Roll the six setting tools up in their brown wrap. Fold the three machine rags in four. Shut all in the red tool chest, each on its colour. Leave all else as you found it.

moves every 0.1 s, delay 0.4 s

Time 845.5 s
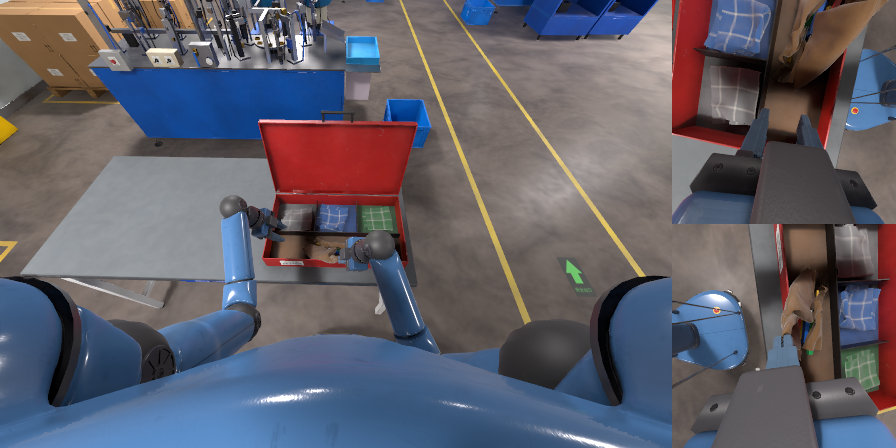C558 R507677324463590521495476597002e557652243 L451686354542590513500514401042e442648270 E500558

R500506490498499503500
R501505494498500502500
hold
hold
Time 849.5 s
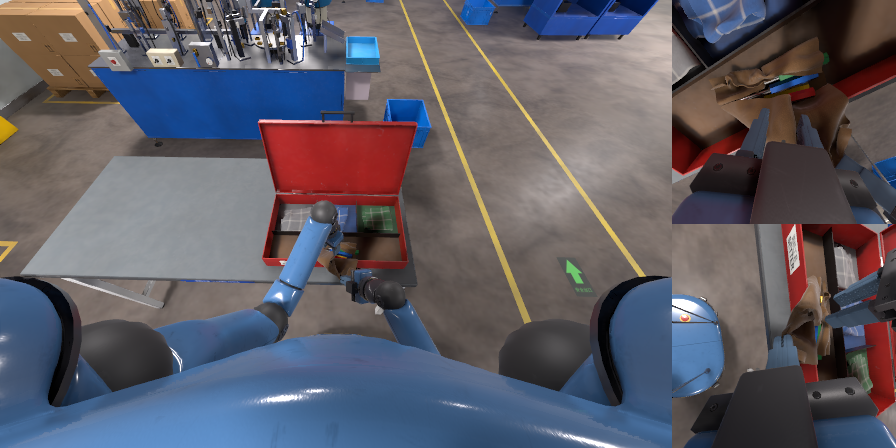C558 R508689312453576544496448585002e571645215 L497691342507600500577494437042e460648270 E500558

L501504501499489502500
L500505501499489502500
L500506501499489502500
L501507500500488502500
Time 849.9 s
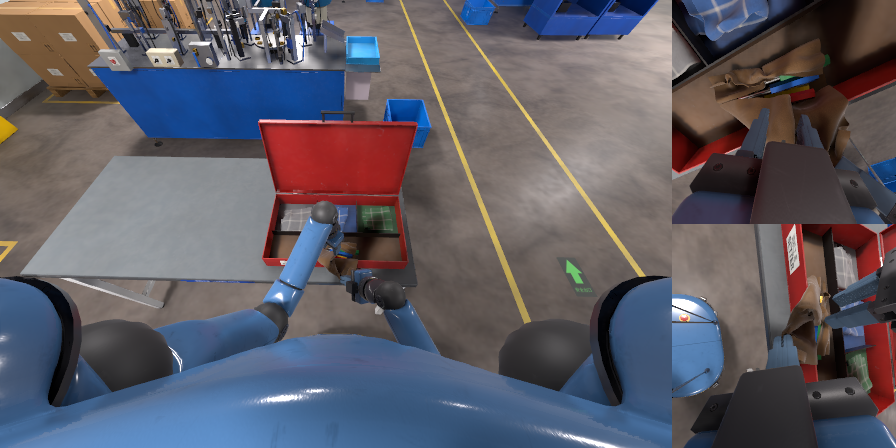C558 R509689312453576544496448585002e571645214 L497691342507600500580495441042e460648270 E500558

L501507500500489502500
L501507500500490501500
L501508500500491501500
L500507499500493501500
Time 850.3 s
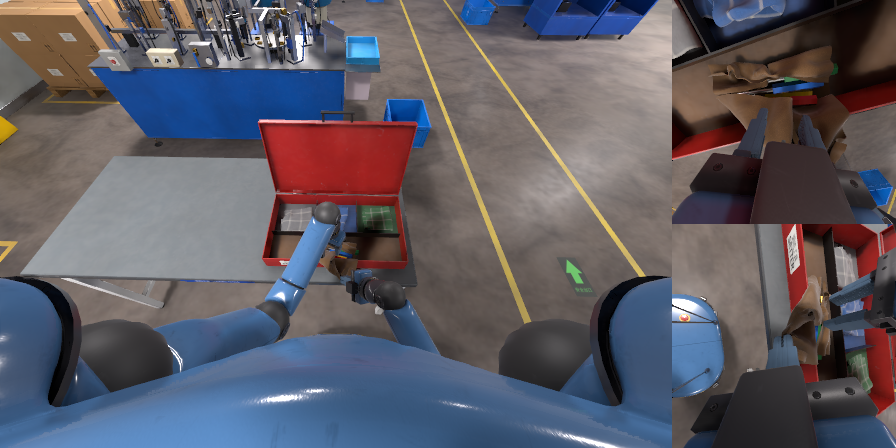C558 R509689312453576544496448585002e571645214 L497693342504600499589497455046e461647271 E500558

L500505500500495501500
hold
L500500500
hold
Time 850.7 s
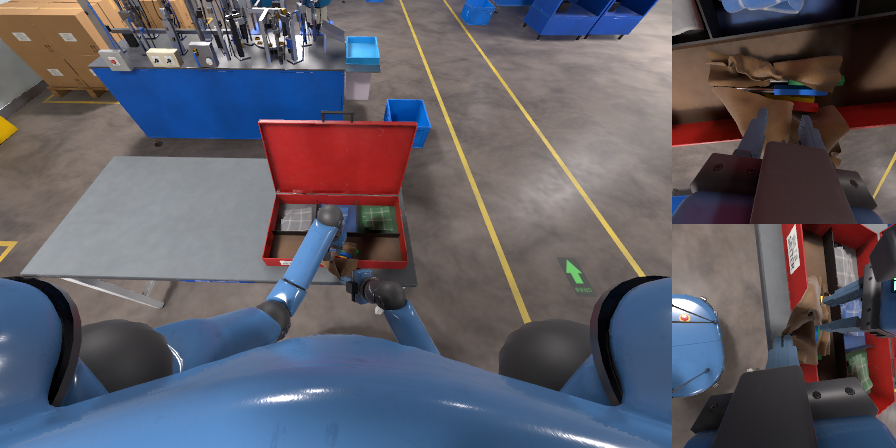C558 R509689312453576544496448585002e571645214 L498697343501600500595499470046e462647271 E500558

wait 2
L500501499
L500502499
L500503500
L500504500
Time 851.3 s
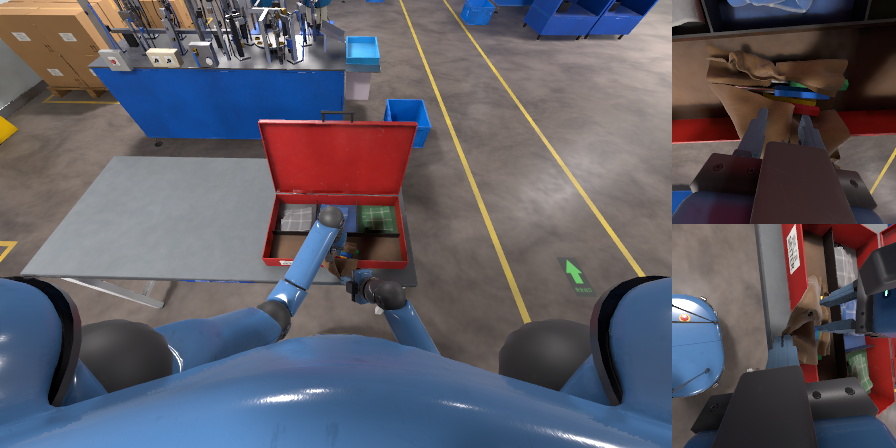C558 R509689312453576544496448585002e571645214 L498698342500600500597500475046e462647271 E500558

L501504500
L501505499
L500505499
L500504500
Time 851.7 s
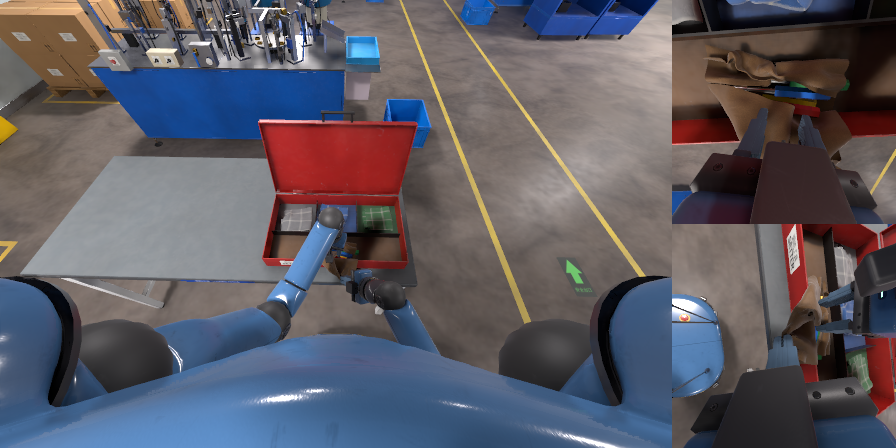C558 R509689312453576544496448585002e571645214 L498699342500600500597500474046e462647271 E500558

L500504500
L500503500
L501503499
L501502500500500500497
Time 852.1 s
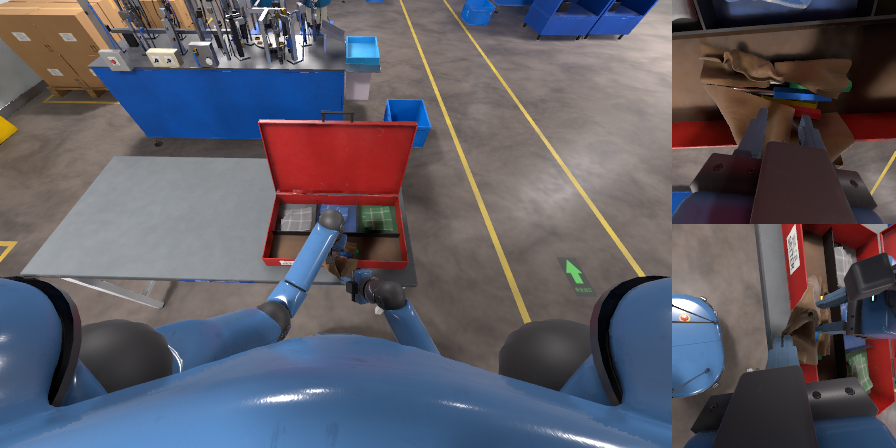C558 R509689312453576544496448585002e571645214 L498702342500600500597500474046e462647271 E500558

L500502500
hold
L500500500500500500509
hold
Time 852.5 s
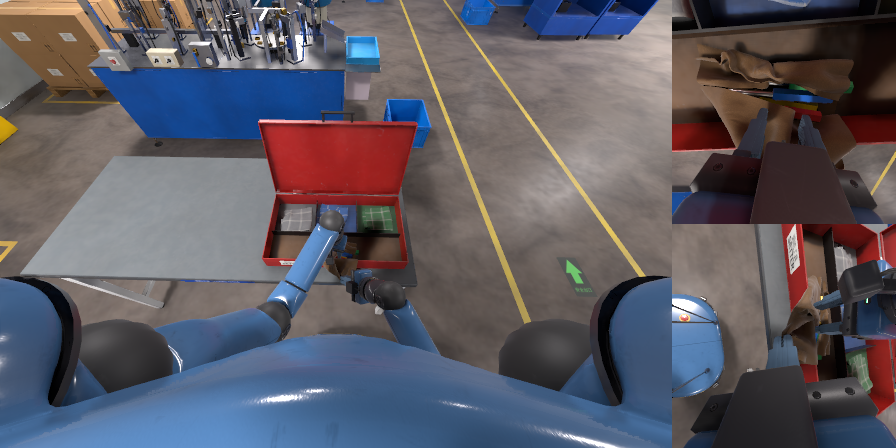C558 R509689312453576544496448585002e571645214 L498703342500600500597500474046e462647271 E500558

hold
hold
hold
hold
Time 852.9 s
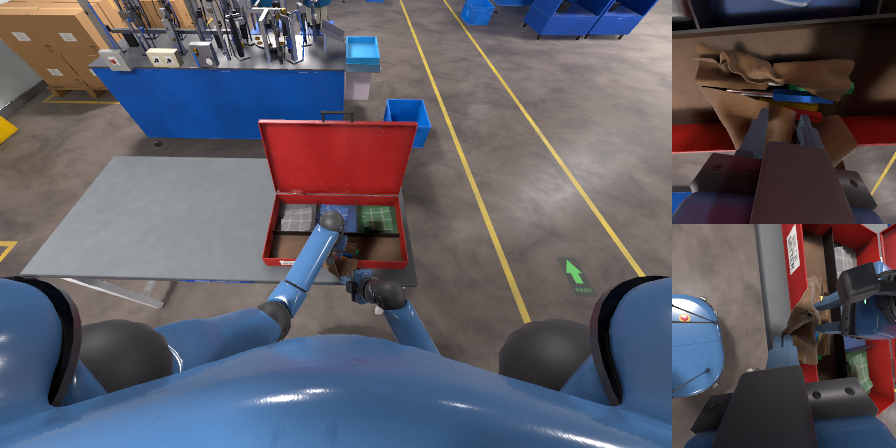C558 R509689312453576544496448585002e571645214 L498704342500600500597500474043e462647271 E500558

hold
L500499500500500500493
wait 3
L500500499500500500496
hold
L500500500500500500493
hold
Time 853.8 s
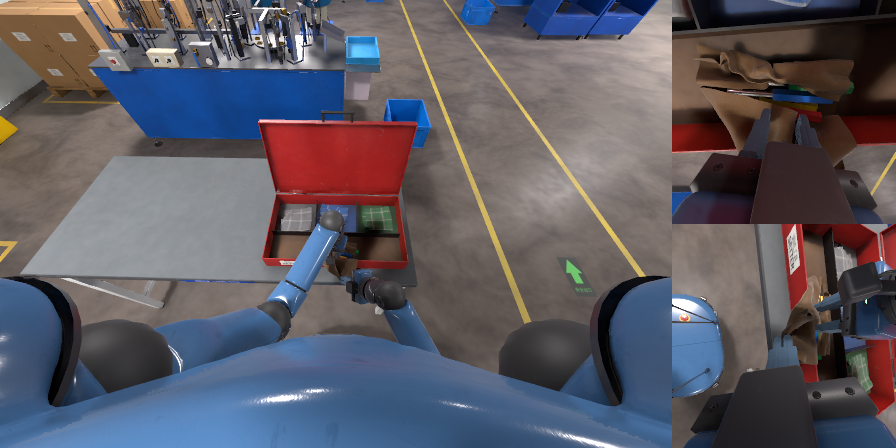C558 R509689312453576544496448585002e571645214 L498703342500600500597500474038e462647271 E500558

L500500500500500500496
hold
hold
hold
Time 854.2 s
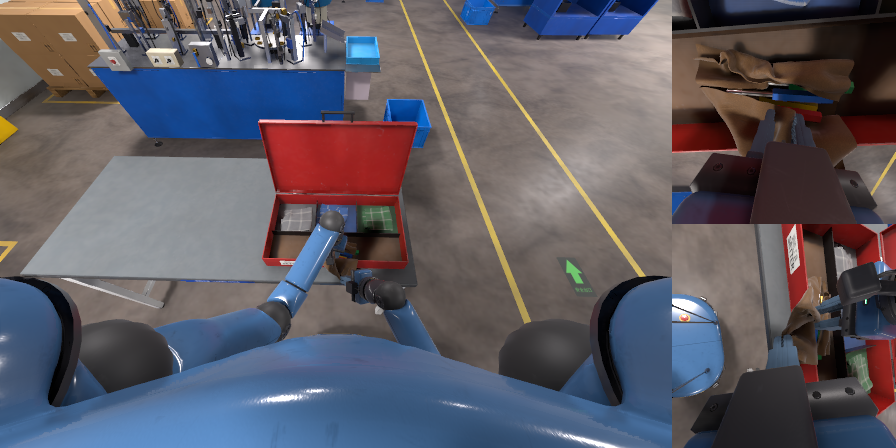C558 R509689312453576544496448585002e571645214 L498703342500600500597500474027e462647271 E500558

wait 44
L500499500500500500493
hold
L500500500
hold
L500500500500500500495
hold
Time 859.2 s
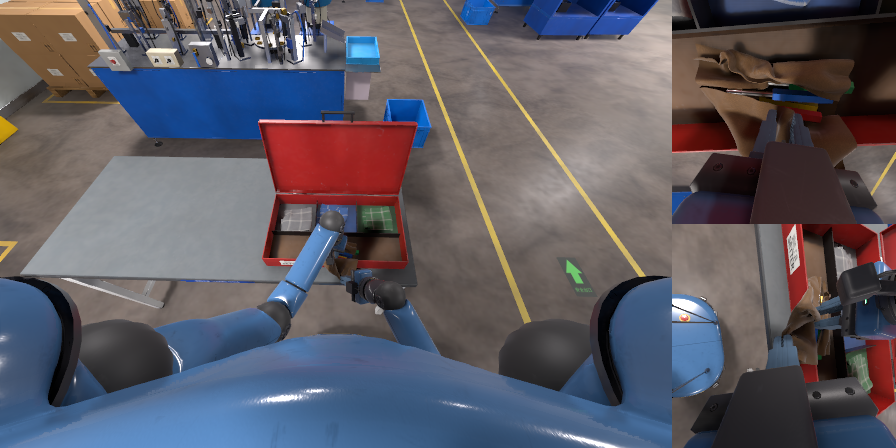C558 R509689312453576544496448585002e571645214 L498703342500600500597500474023e462647271 E500558

hold
hold
L500500500500500500496
hold
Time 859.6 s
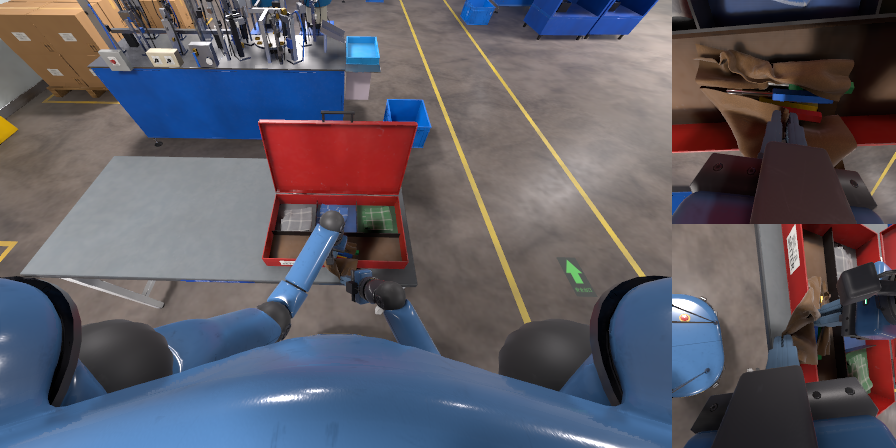C558 R509689312453576544496448585002e571645214 L498704342500600500597500474011e462647271 E500558

L500499500500500500497
hold
hold
hold
hold
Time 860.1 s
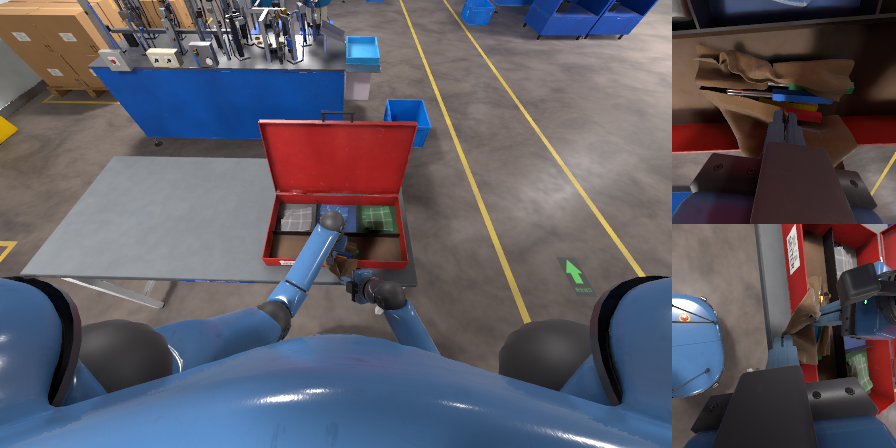C558 R509689312453576544496448585002e571645214 L498704342500600500597500474007e462647271 E500558

L500500499501500500497
hold
hold
hold
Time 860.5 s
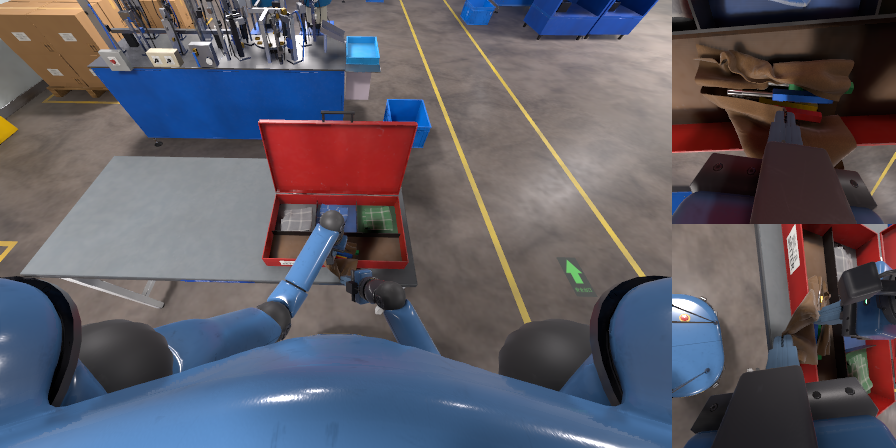C558 R509689312453576544496448585002e571645214 L498703342500600500597500474003e462647271 E500558

L499496500499501500500
L498491500499502500500
L497487500500502500500
L496485499500502500500
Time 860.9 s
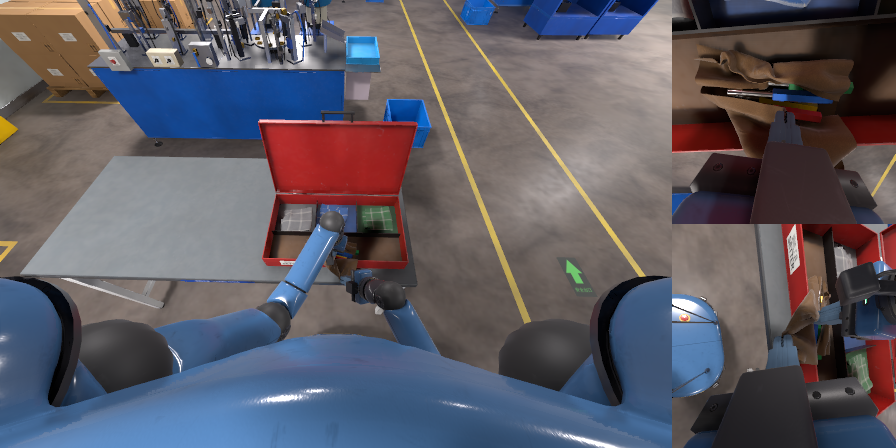C558 R509689312453576544496448585002e571645214 L498703342500600501597500474003e462647270 E500558

L494484499500502500500
L493485498499502500500
L494487498499502500500
L494488498500503500500
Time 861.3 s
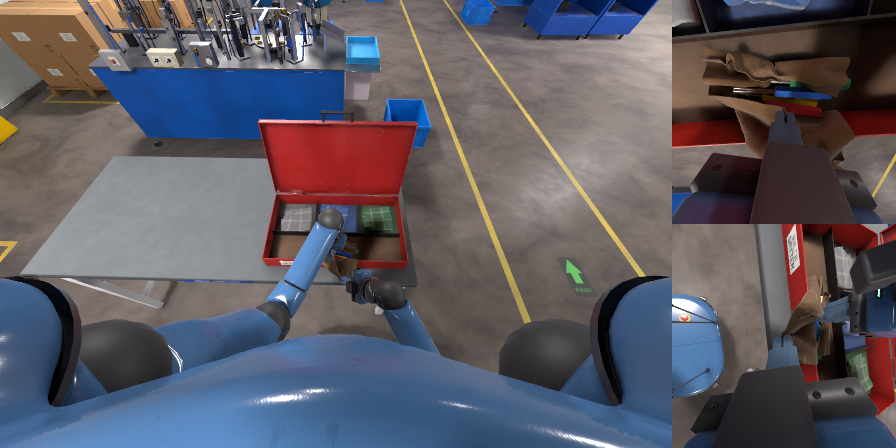C558 R509689312453576544496448585002e571645214 L497699342500600500596500472003e461647270 E500558

L493489497501504500500
L491489497501504499500
L490489497502505498500
L490490496502506498500
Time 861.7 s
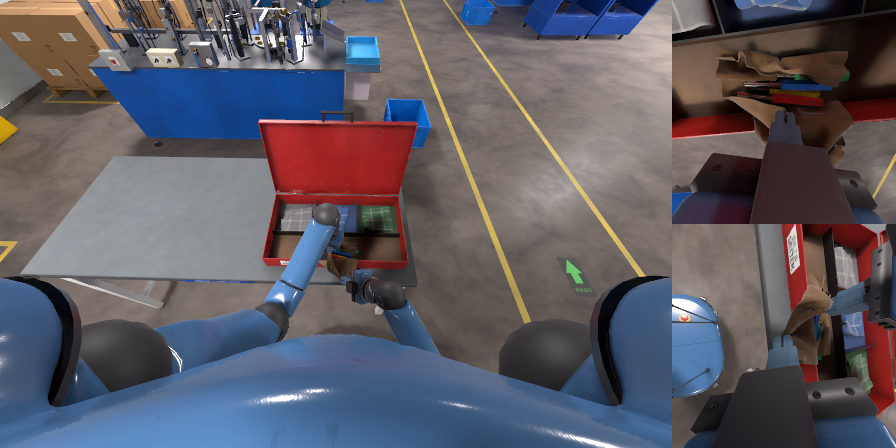C558 R509689312453576544496448585002e571645214 L495693341501600499595499469003e461647270 E500558

L490491495502506499500
L489491495503506498500
L488492494503506498500
L488492494502506498500
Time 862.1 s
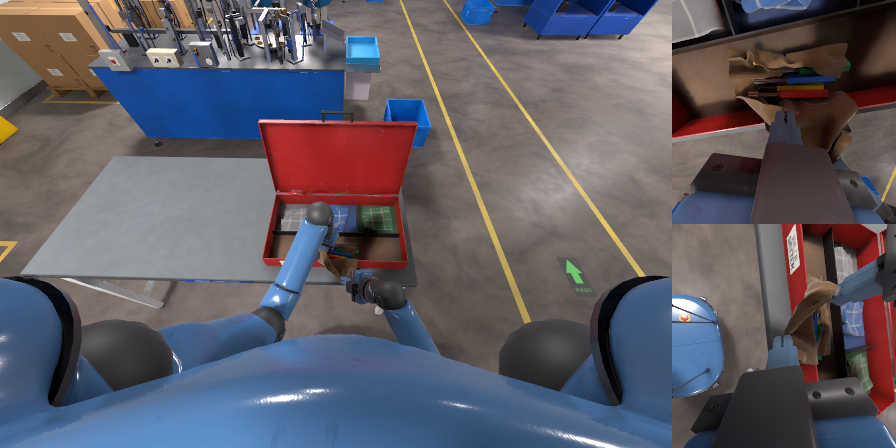C558 R509689312453576544496448585002e571645214 L491688340503600502592498462003e458648268 E500558

L487493493502506498500
L487494493503506498500
L487496493503506499500
L488498493502506499500
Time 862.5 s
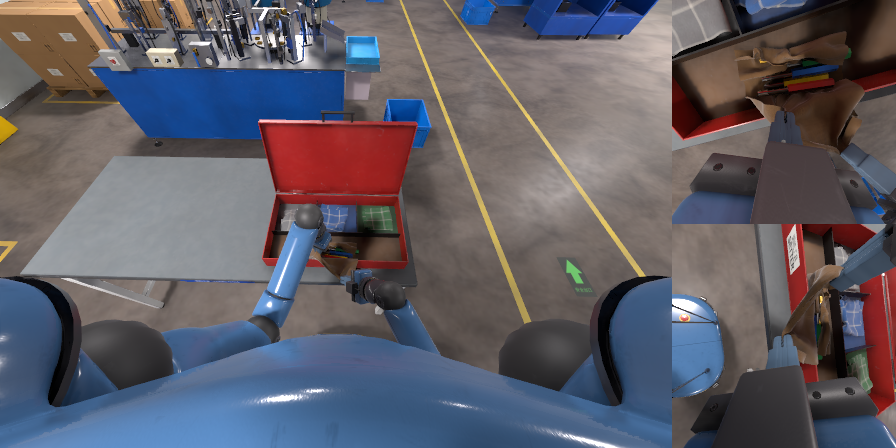C558 R509689312453576544496448585002e571645214 L486684337506600506588497453003e455650263 E500558

R500500500 L489499493502507499500
L489500493503507499500
L489500494504507498500
L489501493504507498500
